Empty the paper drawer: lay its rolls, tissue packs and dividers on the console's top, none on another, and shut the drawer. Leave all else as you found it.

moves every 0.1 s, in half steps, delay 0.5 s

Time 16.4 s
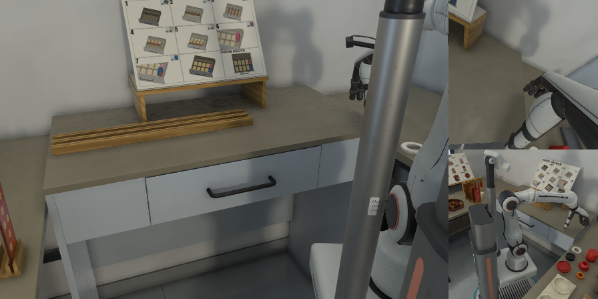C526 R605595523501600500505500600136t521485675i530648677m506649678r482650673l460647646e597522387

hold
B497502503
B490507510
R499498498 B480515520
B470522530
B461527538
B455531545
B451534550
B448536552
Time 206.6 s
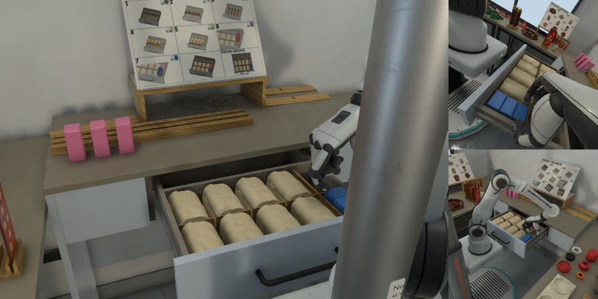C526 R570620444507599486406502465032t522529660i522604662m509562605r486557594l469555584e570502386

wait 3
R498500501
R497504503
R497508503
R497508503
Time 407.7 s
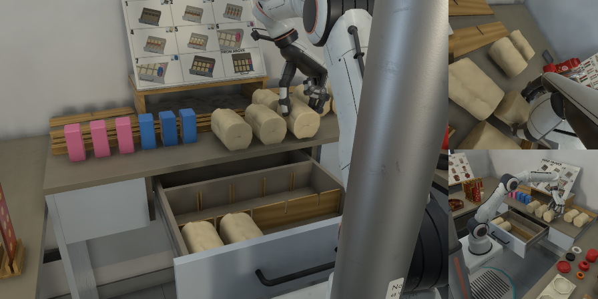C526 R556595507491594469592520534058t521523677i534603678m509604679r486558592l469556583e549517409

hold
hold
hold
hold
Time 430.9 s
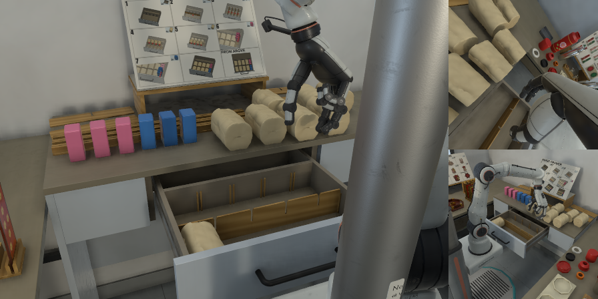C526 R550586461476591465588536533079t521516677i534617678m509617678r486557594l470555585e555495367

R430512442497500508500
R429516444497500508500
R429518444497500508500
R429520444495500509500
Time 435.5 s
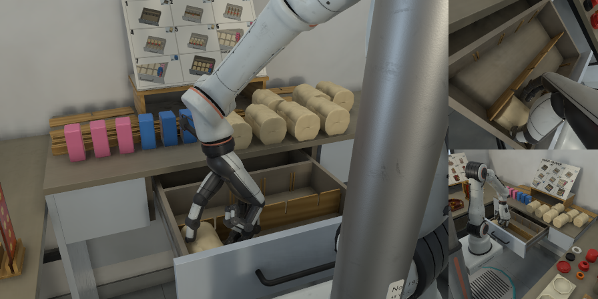C526 R496630409463584460581550530080t521516677i533617678m509617678r486557594l470556585e549494359

Rt501503500
hold
Rt501504500
Rt500505500
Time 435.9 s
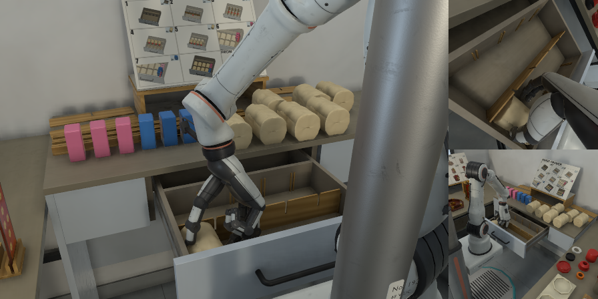C526 R496631409463584460581551530081t521514677i533617678m509617678r486557594l470556585e549494360

Rt500503500i500499500m500499500
Rt500507500i500493500m500493500
R499500498501500497500t500512500i500488500m500488500
R497500497t500505500i500488500m500488500
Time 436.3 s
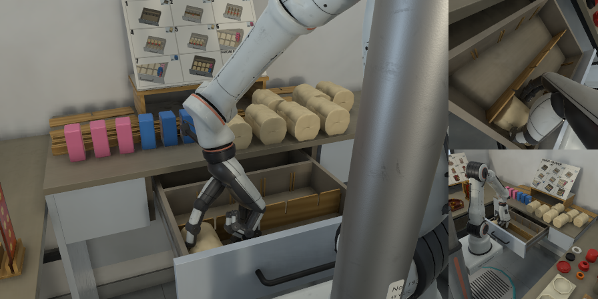C526 R497632409463584460581551530082t521514677i533617678m509617678r486557594l470556585e548494360

Rt500502500i501500500m500499500r500500499
R499500498t501507500i500499500m500500499r500500497l500500498
R499498498t501500500i500496500m500496500r500500499l500500499
R499498498501502497500t501503500i500497500m500497500
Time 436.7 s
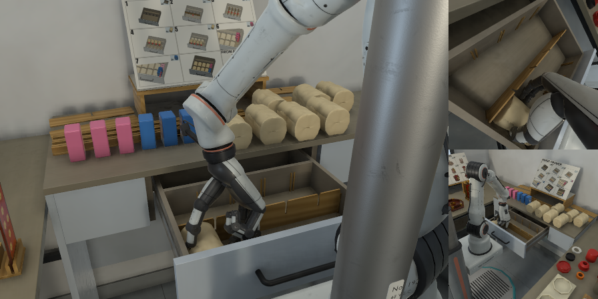C526 R497632409463584460581550530075t521516677i533612678m509613678r486557594l470556585e548494360

R502500499t500507499i500496499m500496499r500501497l501501497
R502500499500500500500t500509499m500497499r500500496
Rr500500496l501501496
Rt500507500i500497500r500500496l500501497
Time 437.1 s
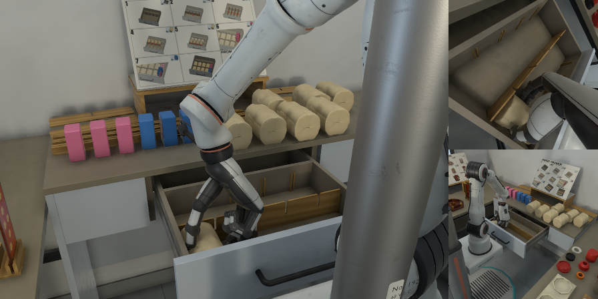C526 R496632409463584460581550531066t521519677i534606678m509606677r486557592l470556584e548494360

Rt500507500m500498500r500501496l500501497
Rr500501496l500501497
Rt500507500i500496500m500497500r500501496l500501497
Rl500501497
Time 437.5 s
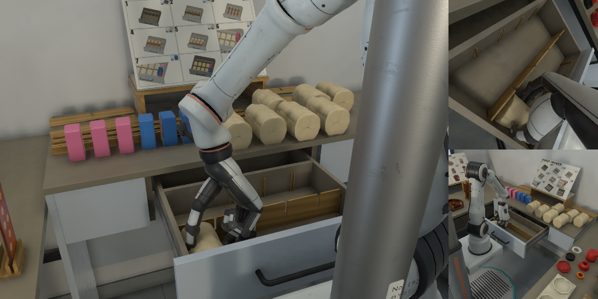C526 R496632408463584461582549530060t521520676i534602677m509602677r486557590l470557581e548494360

Rt500508500m500497500r500502498
Rt500508499i499496499m500497499r499502498
R502498499t500508499i499495499m500496499
R503494501
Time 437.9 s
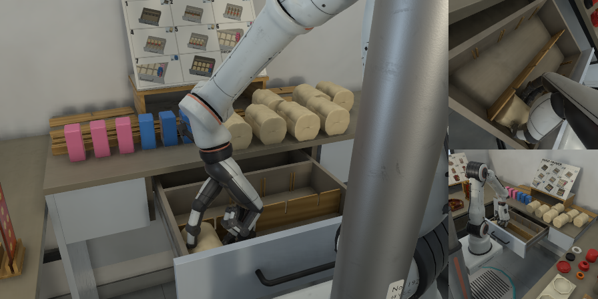C526 R496632408463584461582550530058t521522676i534602678m509601677r486558585l470558577e548494360

R503488501m500497500
R503482501
R503476501t500507500
R501468504t500507499m500497499
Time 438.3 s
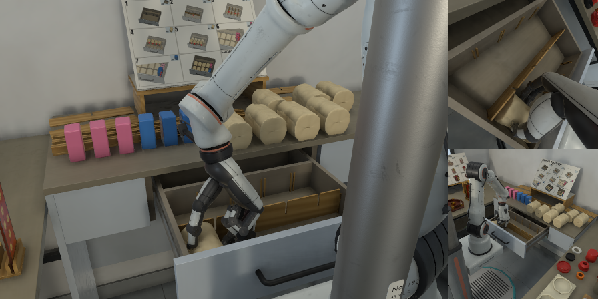C526 R496632408463584461582549530055t521523677i534600678m509599677r486560582l469559574e548494360

R501460504t500508499i500495499
R503454503498498501500m500496499
R503450503
R507448506
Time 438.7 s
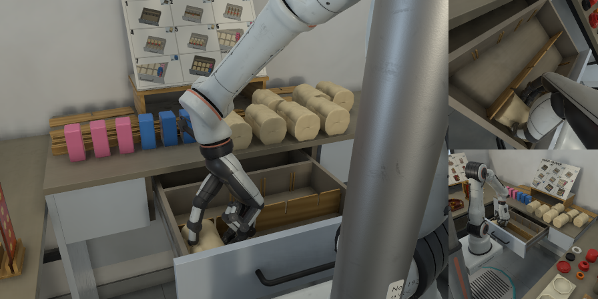C526 R496629409464584461582549530053t521524676i534599678m509598678r485560581l469559574e549494359

R513450510
R526450516
R542446524
R556442534
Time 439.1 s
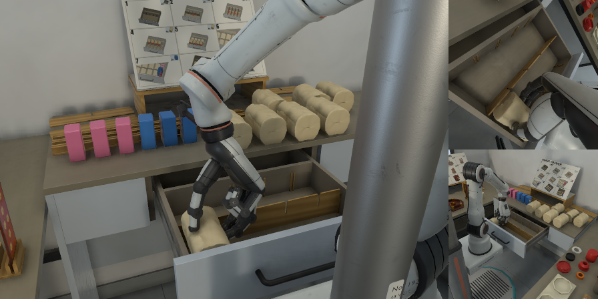C526 R497620409464584460581549530051t521526676i534598678m509598678r485560581l469559574e553493355

R565442539
R571446543i499495500
R573454544
R577464549501500497500
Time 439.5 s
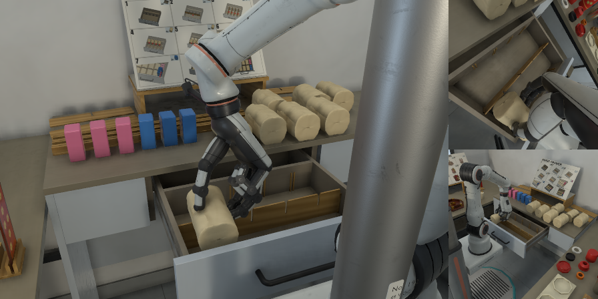C526 R501609412463584460581550530050t521526676i534598678m509597678r485560581l469559574e557493350

R581476552503502497500t501507500m499497500
R584486555
R586492559504500499500t501506500r500500501l501499501
R589494562506500498500i500495499m500497499r500499502l501499502
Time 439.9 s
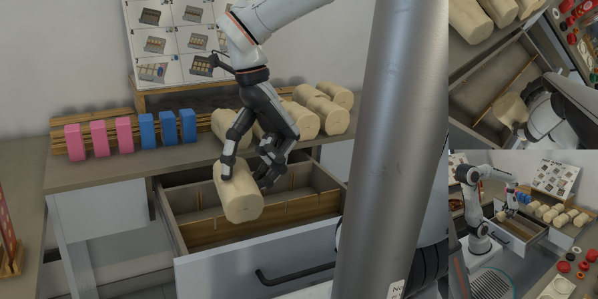C526 R515597421463584460581550530050t521526676i534598678m509596677r485560581l469559574e560493345

R592494563t500505499r500499503l501499503
R590494563505502496500t500504499r500499504l501499503
R587494562r500499504l501499503
R586492560506502498500m500498500r500499504l501499503
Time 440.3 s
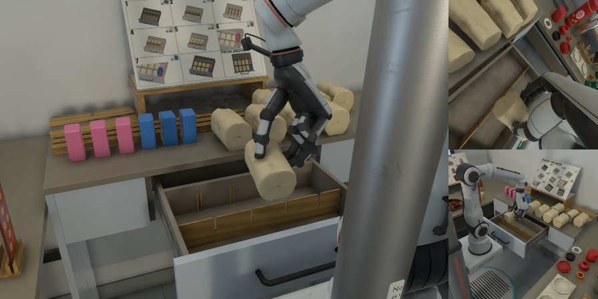C526 R533592432463584462581550530048t521527677i534598679m509596678r485560581l469559574e559493346

R589494562506502498500i499496500l500499503
R590492559506502498500t501505500r500500502
R588492560506502498500r500500502l500500502
R590492559506502498500i500496499
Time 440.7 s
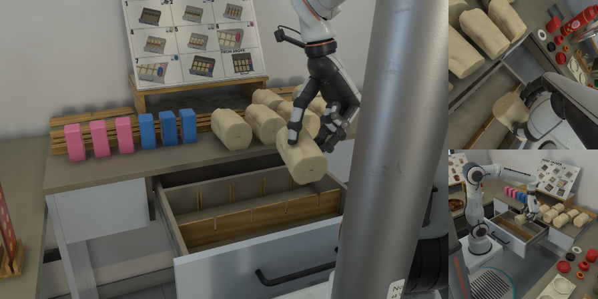C526 R552590446463585464582549530049t521526677i534597678m509595678r486559586l470557578e558493353

R587494556506502498500r500500502
R586496559506502498500
R587498562506502498500
R583498564506502498500l501500501
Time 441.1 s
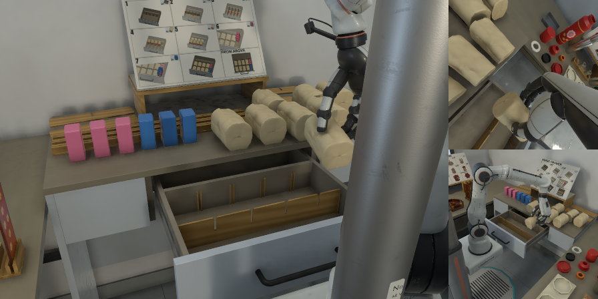C526 R571588460462586467582548531050t521525677i534598679m509595678r486558589l469556581e559494364

R572496562506502498500
R555498562
R533500567
R517500571r500499500
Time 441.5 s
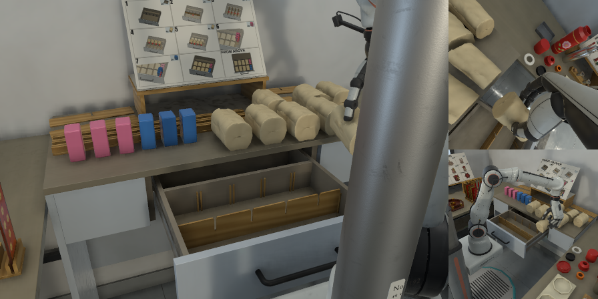C526 R590587473462587469583547531050t521525677i534597679m509595678r486558592l470556582e564497376

R507502572
R502504570
R501504573
R500502571
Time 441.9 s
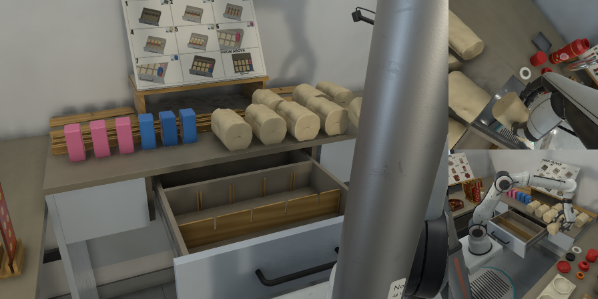C526 R604587487462588471583546531050t521525677i534597679m509595678r486558592l470556583e571504390

R499502567
R495502558
R491506547
R490504534
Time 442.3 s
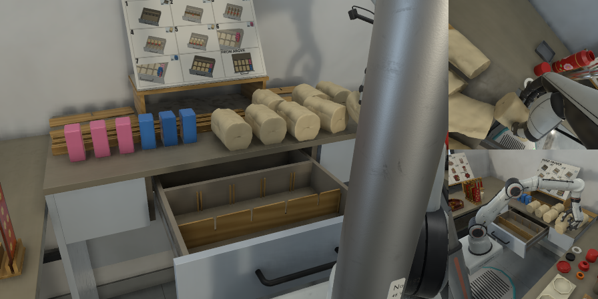C526 R606588503463588471584545531050t521525677i534597679m509595678r486557592l470556583e575515405

R489504522
R490502513
R490502508e503576529
R490508506503500501500e501560523
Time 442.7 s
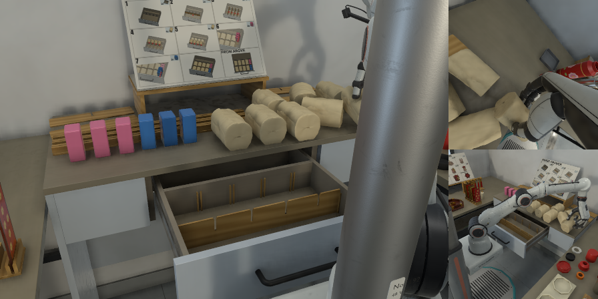C526 R606589518463588472584545531049t521525677i534597679m509595678r486557592l470556583e577532420

R491514504e498512505
R494514500e497488497
R498508501500500500500e499498503
R498510501e499506503
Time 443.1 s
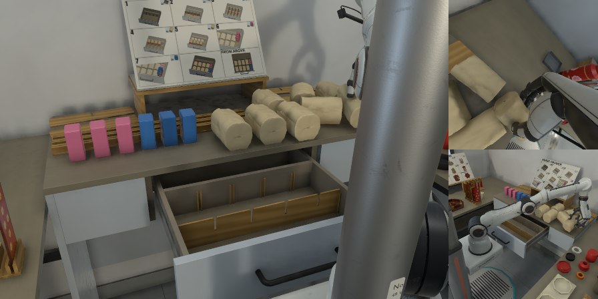C526 R604590523463589473584545531049t521525677i534597679m509595678r486557592l470556583e578548429

R498508501e497494499
R497504499e499488496
Re497494499
hold
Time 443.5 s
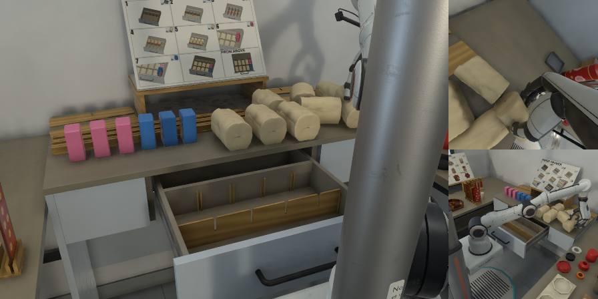C526 R603592524463589473584545531049t521526677i534597679m509595678r486557592l470556583e578554431

R497498499
hold
hold
hold
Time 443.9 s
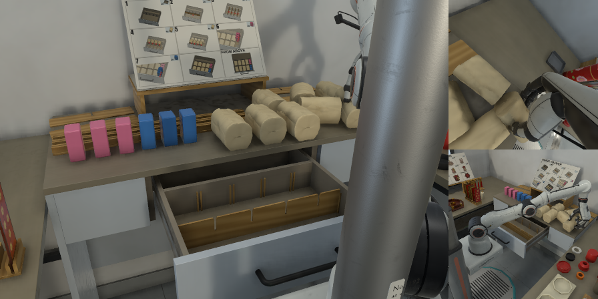C526 R603594525463589473584545531049t521526677i534597679m509595678r486557592l470556583e578553431

hold
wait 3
Re501496502
R499498498e500494504
R500498500e499476498
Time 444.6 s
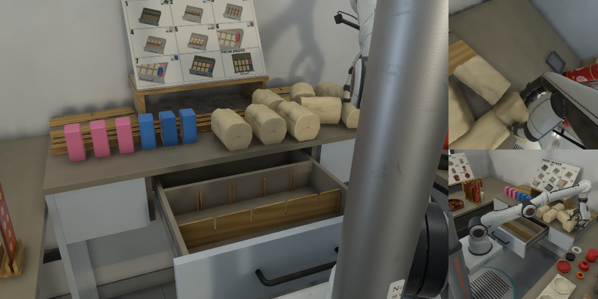C526 R603594525463589473584545531049t521526677i534597679m509595678r486557592l470556583e578553431

R500500500500500500500e496454491
Re496448489
Re496452491
Re496454491
Re496454491
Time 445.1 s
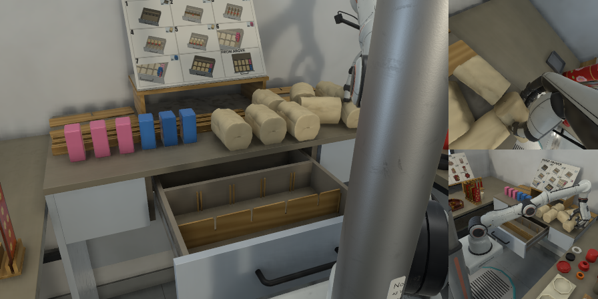C526 R603594525463589473584545531049t521526677i534597679m509595678r486557592l470556583e578552430

Re495456493
Re495458493
Re496458495
Re496458495
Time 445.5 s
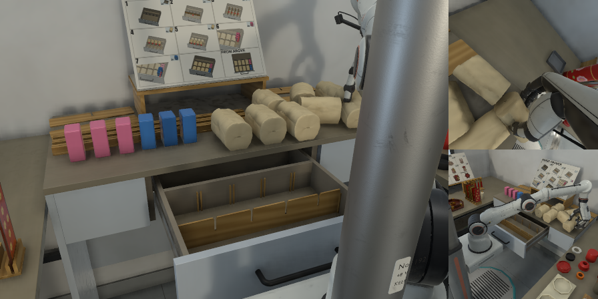C526 R603594525462588472584545531049t521526677i534597679m509595678r486557592l470556583e578542429

Re497460497
Re497462497
Re497464497
Re497466499
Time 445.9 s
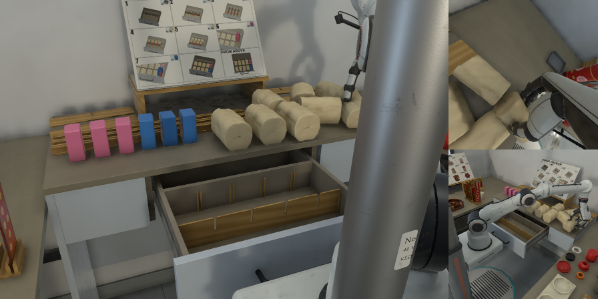C526 R603594525462588472584545531049t521526677i534597679m509595678r486557592l470556583e577533427

Re497468499
Re497472499
Re497474499
Re498476501
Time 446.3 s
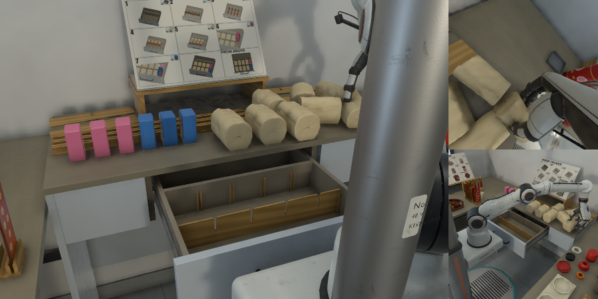C526 R603594525462588472584545531049t521526677i534597679m509596679r486557592l470556583e577525427

R497498497e498480501
Re498484501
Re498486501
hold
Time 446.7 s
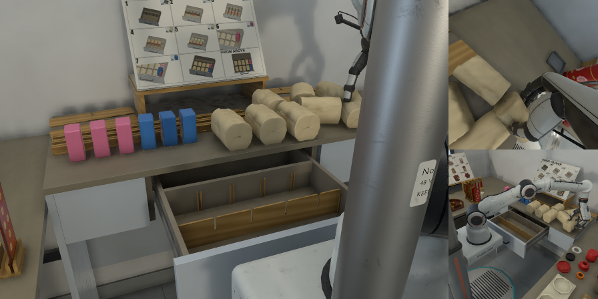C526 R603594525462588473584545531049t521526677i534597679m509595679r486557592l470556583e577519426

R499498496e498492501
Re498494501
hold
hold
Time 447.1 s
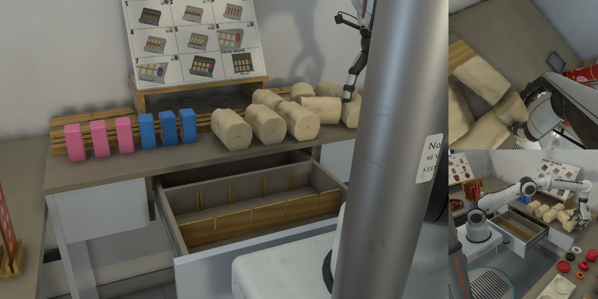C526 R603594525462588473584545531049t521526677i534597679m509595679r486557592l470556583e577515427

hold
hold
hold
hold
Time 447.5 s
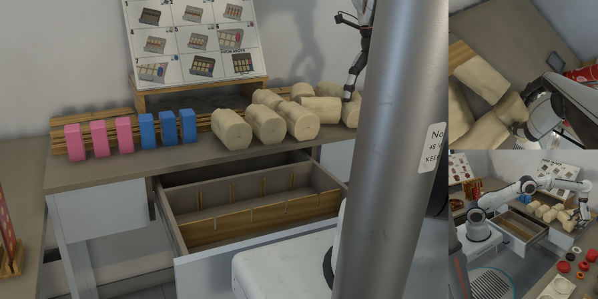C526 R603594525462589473584545531049t521526677i534597679m509595679r486557592l470556583e577513426

hold
Rt500507499i499495499m500497499
Rt501510499i499494499m500495499r500501497l500500497
R499496498r500500496
R500496496499500498500r500500496l500500496
R502494495t500509499i500494499m500496499r500501496l501501497
R502494495r500501496l501501497
R502494495498498501500m500495499r500501496l500501497
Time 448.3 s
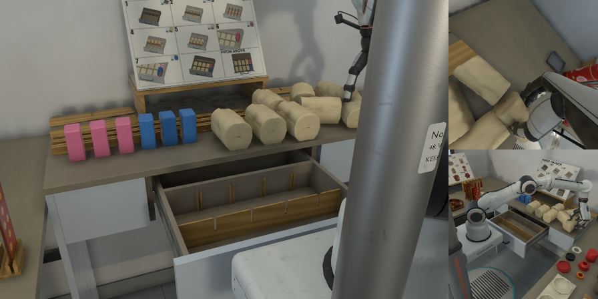C526 R603594525462589473584545531048t521527677i534596679m509595678r486557592l470556583e577513426

R502496495t501509499i499494499r500501497l500501497
R504496494497498499500r500501497
R506496493497498499500m500495498r500502498l500501498
R507496491496498500500t500508499l500500499
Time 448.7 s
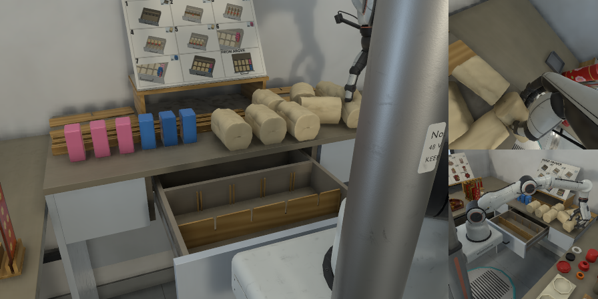C526 R603593525463589472584545531044t521529677i534595679m509594678r486557587l470557579e577513426

R511496489495496498500t500507499m500496498r499500501l500500501
R510496487495496498500t500506499i500496499m500497499r499499503l501499503
R509494490496498500500t500505499r500499504l501499504
R509494490494498500500i500497499r500499504l501499504
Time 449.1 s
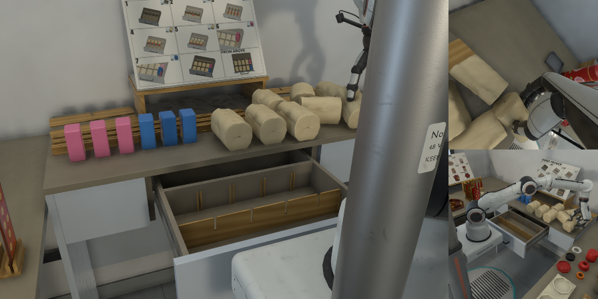C526 R604593524463588471584545531042t521530677i534593678m509593679r486559582l470558575e577514427

R509496490494496500500r500499504l500499503
R507498491496496500500l500499502
Rt501508499i499496499
Rm499496499r500500499l501500500
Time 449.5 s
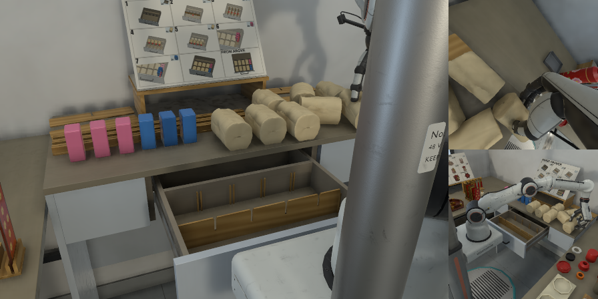C526 R607592522465587467583546531042t521529677i534593678m509593679r485559584l470558576e578515427

R499498496r500501498l501501499
Rl500501498
Rm500497499
Rt501506499
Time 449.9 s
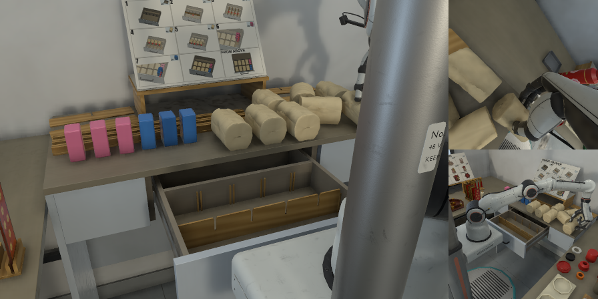C526 R609592520465586463583547531043t521528677i534593678m509593679r486558589l470556580e579519429

R499496496r500500501l501499501
R498496494
R496496495r500499502
Rl500500501
hold
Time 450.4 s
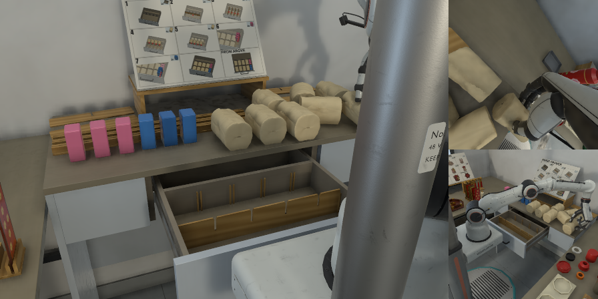C526 R609592520465586463583547531042t521529677i534593678m509592679r486559587l469557578e579519429

R499496496
Rt501507499
R500494500t501510499i500495499m500496498r500501498l500501498
R501492502501502502500r500501496l501501497
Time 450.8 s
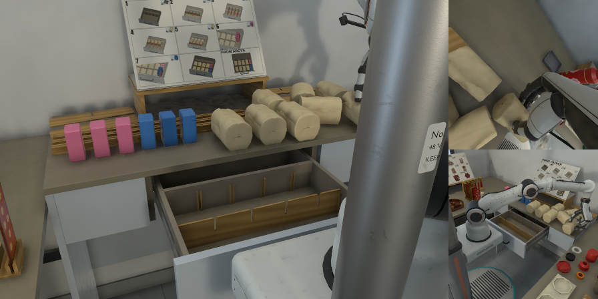C526 R609592520465586463583547531042t521529677i534593678m509592679r486558588l470556580e579518428

R501490504501502504500l501501497
R503490503501502504500t501509499i499495499m500496499r500501496l500501497
R502494506r500501497l500501497
R499496509m500495499r500501497
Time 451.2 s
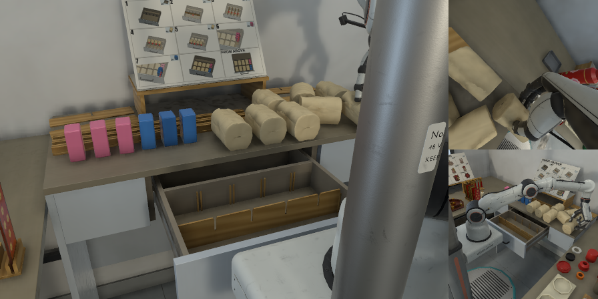C526 R609592520465586463583547531042t521529677i534593678m509592679r486558589l470556580e579517428

R497498510t501509498i499495499
R496500506
R496500501
hold
